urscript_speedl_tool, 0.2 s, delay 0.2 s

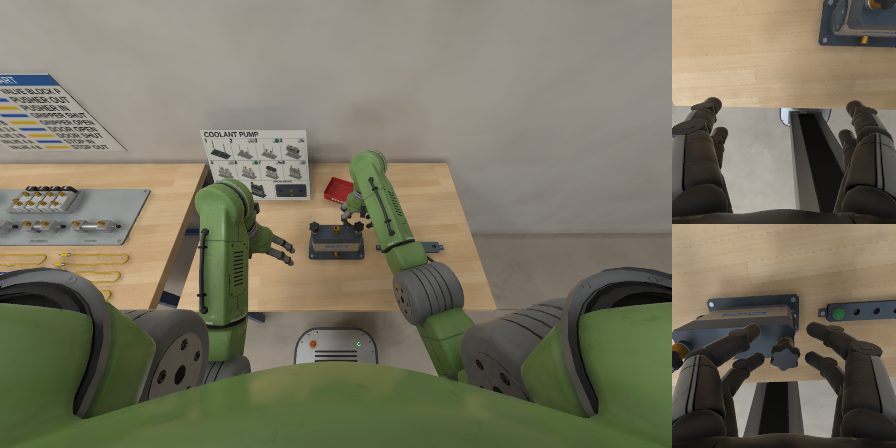R 78 655 392, 0 100 0, 100 0 -3, 48, tips 18 -32 146, 18 32 147, -18 32 146, -18 -31 146. L -199 584 234, 0 100 0, 100 0 0, 126, tips 18 74 147, 18 -74 147, -18 -74 147, -18 74 147. Base. Head 0 60. Camera 847, 0 87 50, 100 0 0

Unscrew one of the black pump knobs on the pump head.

speedl(in_tool([0.001, 0.000, 0.002, 0.00, 0.00, 0.00]), a=5) # right
rq_move(200) # right
set_thumb([0.000, 0.011, -0.005]) # right
set_index([0.000, -0.007, -0.007]) # right
set_middle([0.000, -0.016, -0.005]) # right
set_ring([0.000, 0.013, -0.005]) # right
speedl(in_tool([0.000, 0.000, 0.000, 0.00, 0.00, 0.00]), a=5) # left
rq_move(0) # left
set_thumb([0.000, 0.000, 0.000]) # left
set_index([0.000, 0.000, 0.000]) # left
set_middle([0.000, 0.000, 0.000]) # left
set_ring([0.000, 0.000, 0.000]) # left
set_base([0.000, 0.000, 0.00])
set_head([0.00, 0.00])
